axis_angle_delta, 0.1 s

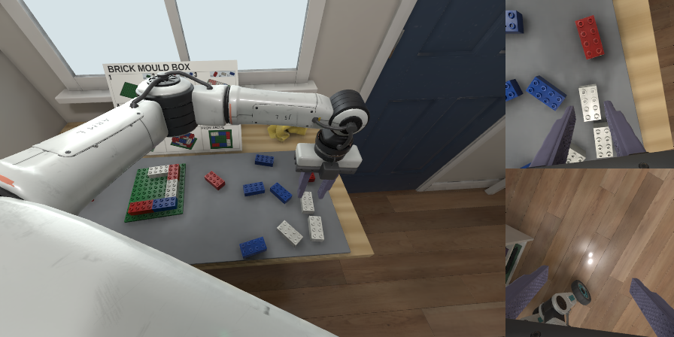R 271 -500 121, 0 0 -100, -71 -71 0, 128. L 465 -13 71, 0 0 -100, 33 -94 0, 45. Base. Head 22 51. Camera 141 28 530, 58 24 -78, 38 -93 0

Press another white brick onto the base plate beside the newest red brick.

left position: -0.1 0.0 -2.7; rotation: -0.57 -0.82 0.07 0.1
base: 0.0 0.0 0.0
head: -0.1 0.0
